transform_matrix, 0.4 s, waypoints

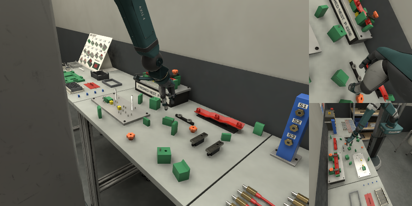R 129 -595 87, -20 -8 -98, 37 -93 0, 33, tips 15 14 124, 15 79 125, 7 43 74. Base. Camera -421 -44 445, 69 -59 -42, -64 -77 3
matrix: 0.907 0.374 -0.196 0.129 0.366 -0.927 -0.076 -0.595 -0.210 -0.003 -0.978 0.087; gripper: 0.033; thumb: 0.015 0.014 0.124; index: 0.015 0.079 0.125; middle: 0.007 0.043 0.074
base: 0.000 0.000 0.000

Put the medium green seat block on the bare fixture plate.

matrix: 0.909 0.368 -0.193 0.130 0.361 -0.930 -0.075 -0.597 -0.207 -0.001 -0.978 0.014; gripper: 0.032
